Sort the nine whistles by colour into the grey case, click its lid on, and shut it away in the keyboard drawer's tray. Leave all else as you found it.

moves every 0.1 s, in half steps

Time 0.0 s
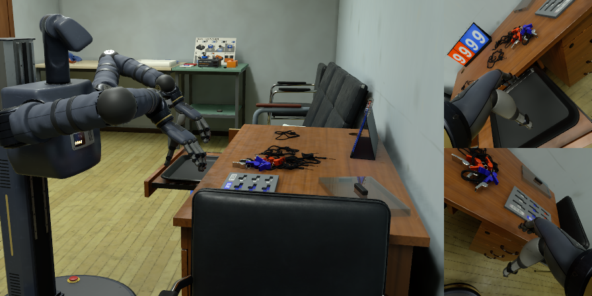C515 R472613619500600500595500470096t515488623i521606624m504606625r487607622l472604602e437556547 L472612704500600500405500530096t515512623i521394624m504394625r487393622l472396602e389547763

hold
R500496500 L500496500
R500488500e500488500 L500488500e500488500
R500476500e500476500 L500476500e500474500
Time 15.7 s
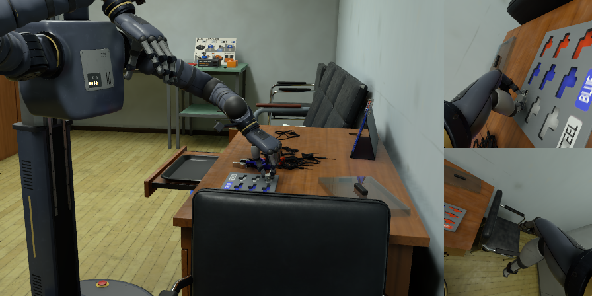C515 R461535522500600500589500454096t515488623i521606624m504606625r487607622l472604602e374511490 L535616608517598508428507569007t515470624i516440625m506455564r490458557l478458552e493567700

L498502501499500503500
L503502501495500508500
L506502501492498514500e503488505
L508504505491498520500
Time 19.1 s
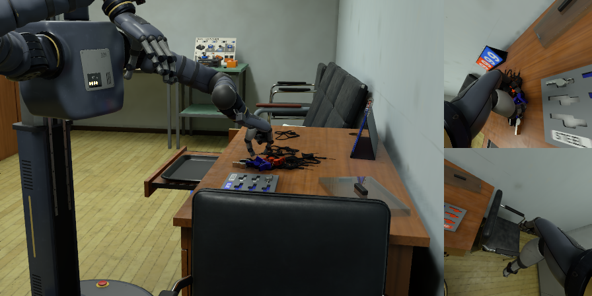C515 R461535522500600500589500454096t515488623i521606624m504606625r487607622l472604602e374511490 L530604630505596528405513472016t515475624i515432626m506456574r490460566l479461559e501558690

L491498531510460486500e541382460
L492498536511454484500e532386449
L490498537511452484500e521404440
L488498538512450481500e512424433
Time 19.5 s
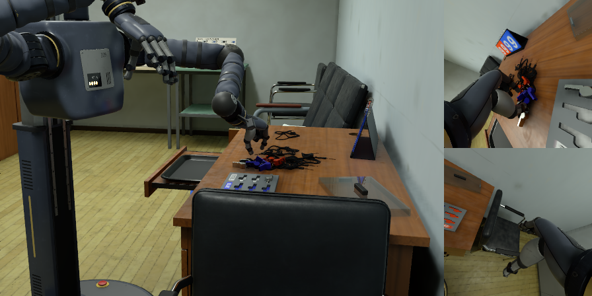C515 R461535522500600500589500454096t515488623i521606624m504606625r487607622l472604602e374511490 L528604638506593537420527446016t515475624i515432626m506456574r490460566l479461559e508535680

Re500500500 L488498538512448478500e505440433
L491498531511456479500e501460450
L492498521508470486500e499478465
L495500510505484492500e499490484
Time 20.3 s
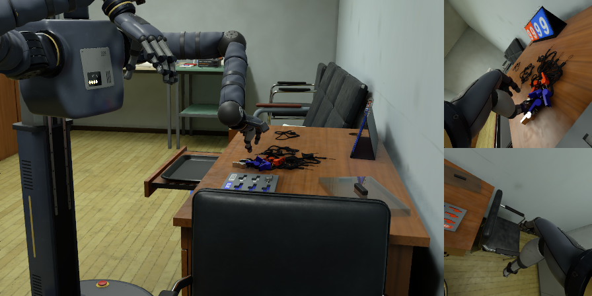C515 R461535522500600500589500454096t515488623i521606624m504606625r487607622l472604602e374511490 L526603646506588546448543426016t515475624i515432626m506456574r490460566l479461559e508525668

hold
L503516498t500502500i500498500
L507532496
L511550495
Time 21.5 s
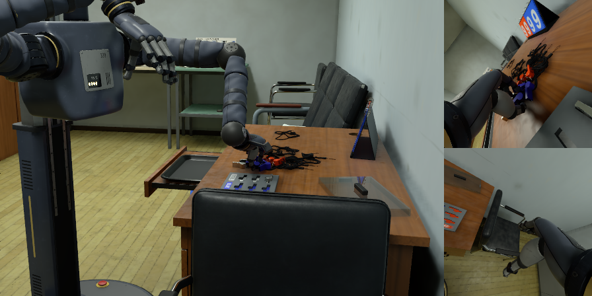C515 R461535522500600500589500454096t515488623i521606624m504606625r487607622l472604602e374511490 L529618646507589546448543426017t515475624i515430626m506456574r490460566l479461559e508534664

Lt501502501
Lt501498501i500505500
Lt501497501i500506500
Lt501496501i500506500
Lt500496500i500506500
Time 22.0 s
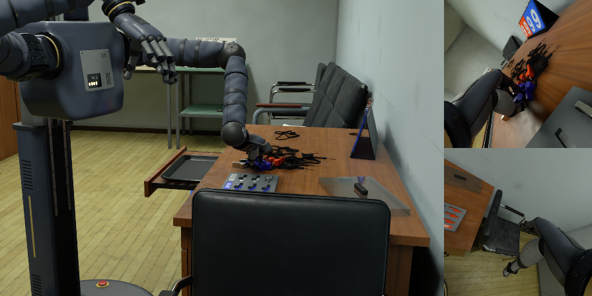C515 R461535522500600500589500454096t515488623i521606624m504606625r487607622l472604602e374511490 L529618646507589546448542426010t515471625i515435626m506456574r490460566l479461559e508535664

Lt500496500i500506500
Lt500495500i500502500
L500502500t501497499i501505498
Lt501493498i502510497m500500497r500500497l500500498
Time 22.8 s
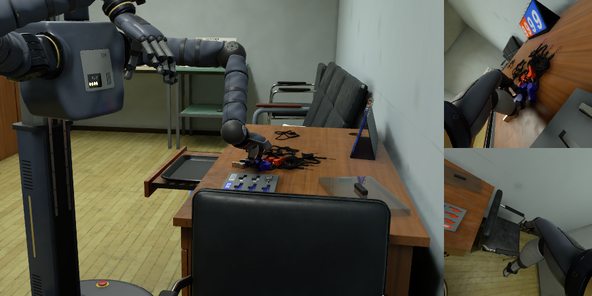C515 R461535522500600500589500454096t515488623i521606624m504606625r487607622l472604602e374511490 L529616646507589546448543426007t515469625i516439626m507456571r490460562l479461556e508533666

L485442498501500502500m500500497r500499498l500499499
L485444498
L487454499
L493474500
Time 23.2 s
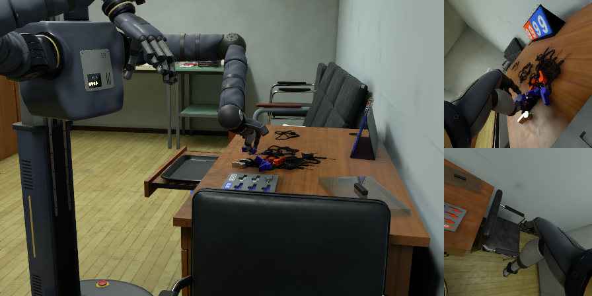C515 R461535522500600500589500454096t515488623i521606624m504606625r487607622l472604602e374511490 L526604646506588546448542426007t515469625i515439626m507456568r490459560l479460555e508527669

hold
L500500500
hold
hold
L501498490498510504500e500490496
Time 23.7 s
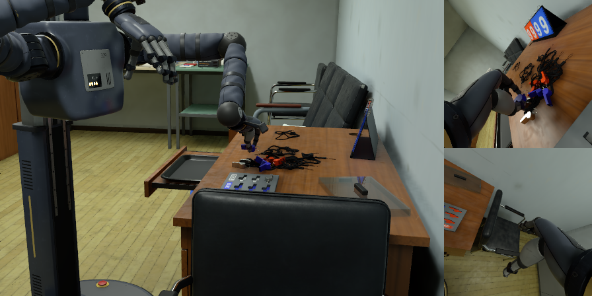C515 R461535522500600500589500454096t515488623i521606624m504606625r487607622l472604602e374511490 L525604646506588546447542426007t515469625i515439626m507456568r490459560l479460555e508526669

L504498476497520507500e499482491
L505498459495532510500
L504498446494542513500
L505496433492554514500
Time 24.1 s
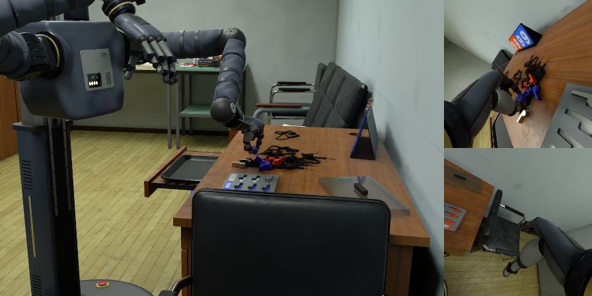C515 R461535522500600500589500454096t515488623i521606624m504606625r487607622l472604602e374511490 L527603636510591541426534442007t515469625i515439626m507456568r490459560l479460555e508523666

L506498423492562517500
L507500418492568517500e496474490
L506500416492572514500
L504500417495572510500t501493498i501506498e500494512
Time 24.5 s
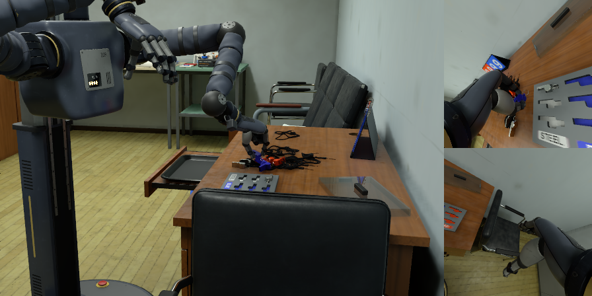C515 R461535522500600500589500454096t515488623i521606624m504606625r487607622l472604602e374511490 L528603618517594529404523485007t515469625i515439626m507456568r490459560l479460555e507518664

L503500418496572509500l500500499e503516524
L504500420498572508500t501492498i501507498m500500499r500499499l500499499e504518528
L505500421499570506500t501492498i501508498m500500498r500499498l500499498e502508518
L504510427498560504500m500500498e500502500
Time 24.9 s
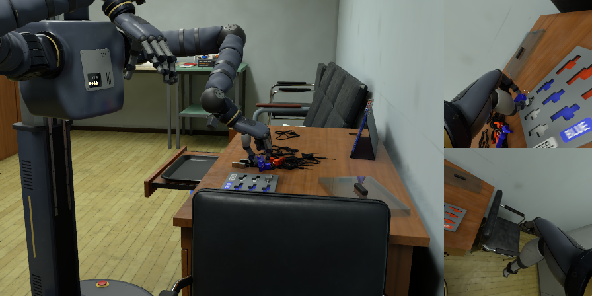C515 R461535522500600500589500454096t515488623i521606624m504606625r487607622l472604602e374511490 L529603600525595518408517534007t515469624i515439626m507456566r490458559l479459553e508520668

L505522433498550501500m500500498r499499498e501510494
L508538448498534501500l500500499e503538493
L507548462498520501500e503554489
L506546475e501542487
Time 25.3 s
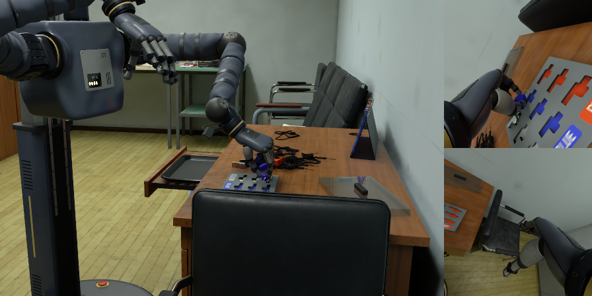C515 R461535522500600500589500454096t515488623i521606624m504606625r487607622l472604602e374511490 L531612589527595512417516554007t515469624i515439626m507456565r490458558l478459552e508526666

L502536485499502498500
L501520490t501493498i501507498
Lt501495499i501505499m500500501r500500501l501500501
Lr500501502
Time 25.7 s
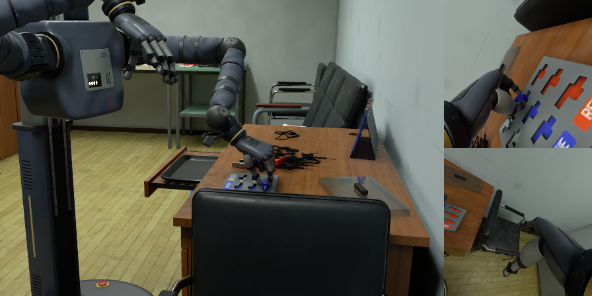C515 R461535522500600500589500454096t515488623i521606624m504606625r487607622l472604602e374511490 L531615587528595512418517554007t515469624i516439626m507456566r490458558l479459553e508530663

Lm500500502l500501502
hold
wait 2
L499500503501502497500
L499502503501504494500
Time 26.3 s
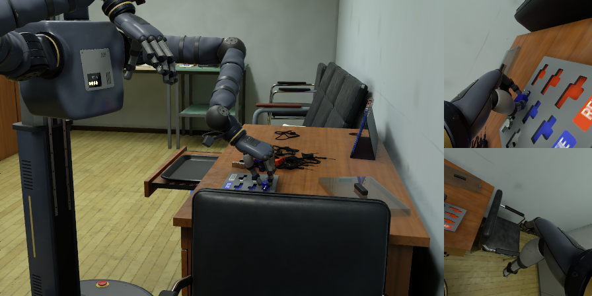C515 R461535522500600500589500454096t515488623i521606624m504606625r487607622l472604602e374511490 L531615588529595512418518555007t515469625i516439626m507456567r490459560l478460554e508530663

L499504503
L498506501
L498504501
L498504501
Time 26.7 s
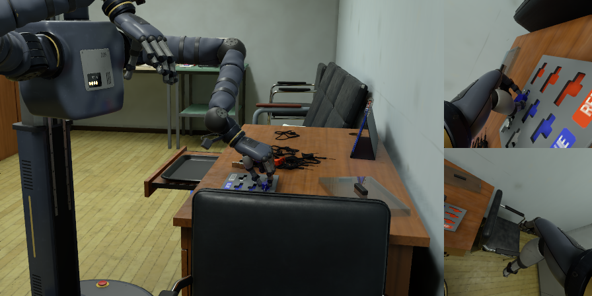C515 R461535522500600500589500454096t515488623i521606624m504606625r487607622l472604602e374511490 L531616588530594512419519556007t515469625i516439626m507456567r490459560l478460554e508531663

L499504503498500504500
L501502502496500509500
L504502502493500516500
L507504503491498520500
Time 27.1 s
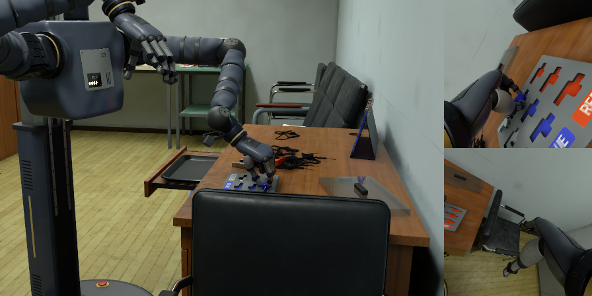C515 R461535522500600500589500454096t515488623i521606624m504606625r487607622l472604602e374511490 L531617588524597509418515555007t515469625i516439626m507456567r490459560l478460554e508531666

L508506505493498519500
L507506503493500516500
L504506502
Lt501494499i501507498
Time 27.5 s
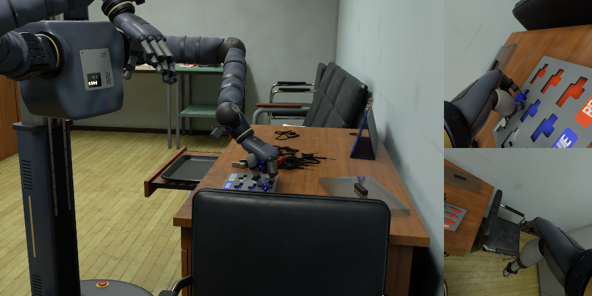C515 R461535522500600500589500454096t515488623i521606624m504606625r487607622l472604602e374511490 L531617588513599505416509554007t515469625i516439626m507456567r490459560l478460554e508531669

Lt501493498i501508497
Lm500500499r500499499l501499499
Lt501492498m500500498
Lr500499498l501499498
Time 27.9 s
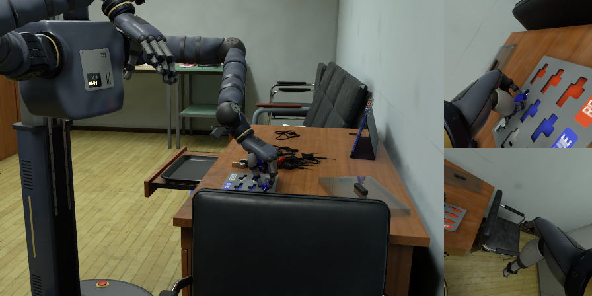C515 R461535522500600500589500454096t515488623i521606624m504606625r487607622l472604602e374511490 L531617588513599505416509554007t515469624i516439626m507456566r490458559l479459553e508531669

hold
Ll500500499
Lt501494499i501506499
Lt500498500i500502500
Lt500501500i500499500
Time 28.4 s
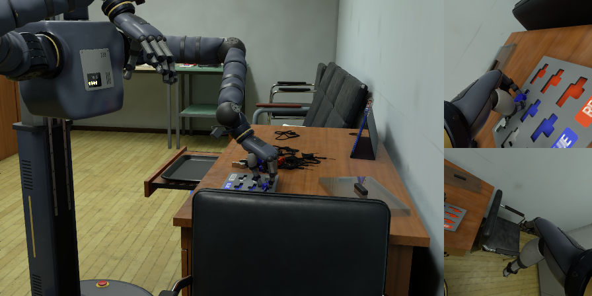C515 R461535522500600500589500454096t515488623i521606624m504606625r487607622l472604602e374511490 L531617588513599505416509554007t515469625i516438626m507456565r490458558l478459552e508531669

Lt500503500i500498499
Lt500504500i500497499
Lt500505500i500496500
Lt500507500i500495500m500500502r500500503l500500502
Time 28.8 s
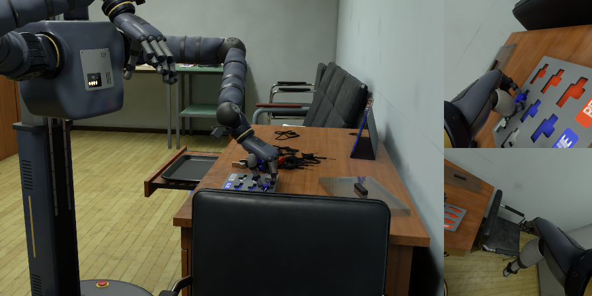C515 R461535522500600500589500454096t515488623i521606624m504606625r487607622l472604602e374511490 L532617588513599505416509554010t515470624i516435625m507456565r490458558l478459552e508531669

Lt500508500r500500504l501503503
Lt499508501m499501507r500500504l501502505
Lt499507501i499500500m499500506r500503504
L498502501m500500505r500502504l500500503
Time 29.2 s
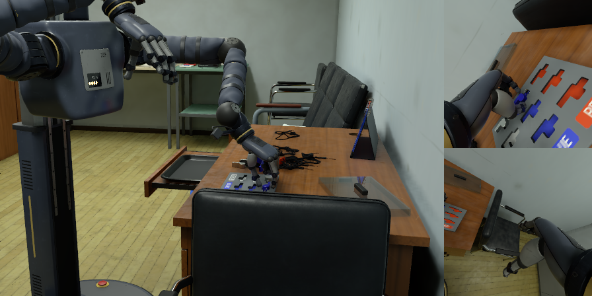C515 R461535522500600500589500454096t515488623i521606624m504606625r487607622l472604602e374511490 L532617588514599505416509554016t515475624i515431625m506457571r490459563l479461557e508531669

L499484503t500506501r500501503e501484502
L500462504m500500502l500500502e500470507
L499444513498494501500t500498500r500500501e499464517
L491446527498488501500t500496500e498468534
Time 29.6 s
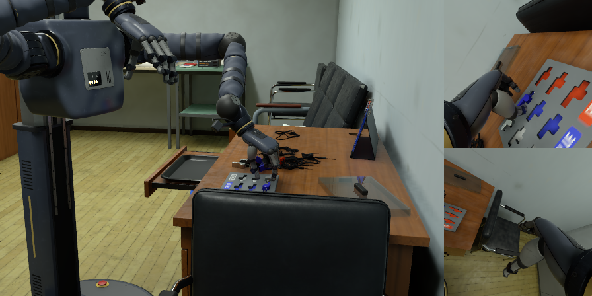C515 R461536522500600500589500454096t515488623i521606624m504606625r487607622l472604602e374511490 L532610590513599505415509553020t515479625i515431625m506457574r490460566l478461559e508525672

L488462552497480502500t500495500e496480547
L485482578495470503500e494492563
L478494601493460504500e491498572
L472498614494456506500
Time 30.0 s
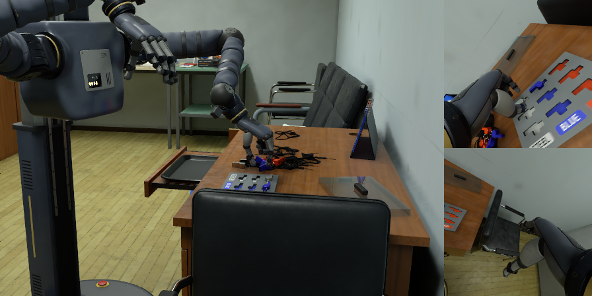C515 R461535522500600500589500454096t515488623i521606624m504606625r487607622l472604602e374511490 L528605605510599503406509533016t515475625i515431625m506457574r490460566l478461560e507523684

L473498619494454506500
L473500619497452507500
L473500619497452507500e471504577
L474500616497452507500e466500578
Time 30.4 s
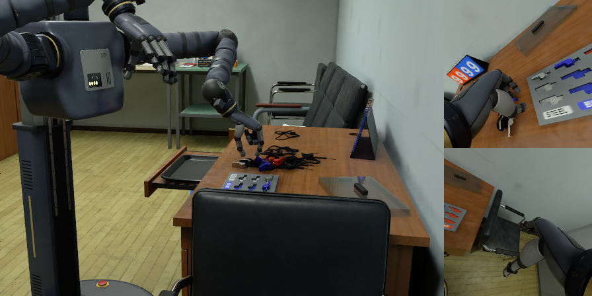C515 R461535522500600500589500454096t515488623i521606624m504606625r487607622l472604602e374511490 L522604630505600501400505499015t515475625i515431625m506457574r490460566l478461560e502525703

L475500608498456508500
L480500595500462507500
L485502573500472504500
L490502549499480503500
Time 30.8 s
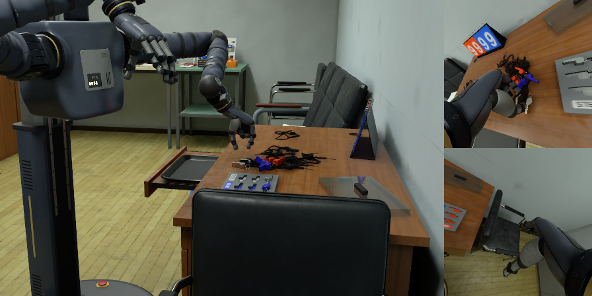C515 R461535522500600500589500454096t515488623i521606624m504606625r487607622l472604602e374511490 L517604650501600500404501472015t515475625i515431625m506457574r490460566l478461560e494526718

L496500524
L500500507501496502500
hold
hold
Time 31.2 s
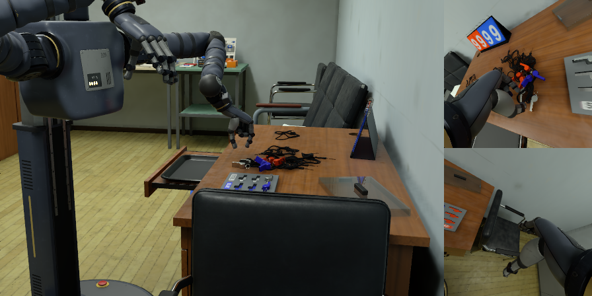C515 R461535522500600500589500454096t515488623i521606624m504606625r487607622l472604602e374511490 L517604653500600500406500467015t515475625i515431625m506457574r490460566l478461560e492527720

hold
L501514494t500502500i500498500
L503530489
Re500500500 L502544485501500497500e517526475
